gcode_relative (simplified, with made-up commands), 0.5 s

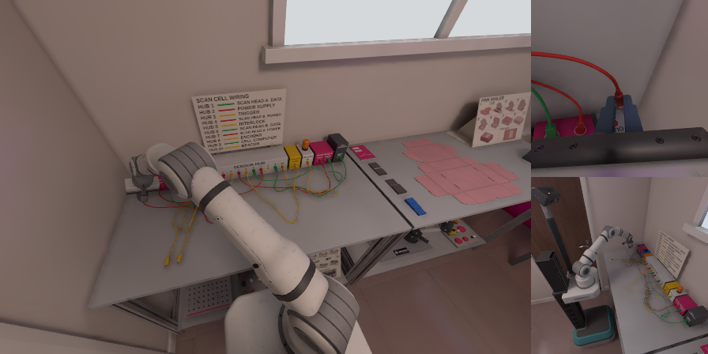R 634 533 93, 20 43 -88, -31 88 36, 11. Base. Camera 4 132 727, 70 -16 -70, -22 -97 0

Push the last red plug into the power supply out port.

G91 G1 X44.9 Y24.1 Z-21.5 A5.9 B-6.5 C-20.1 S0.0
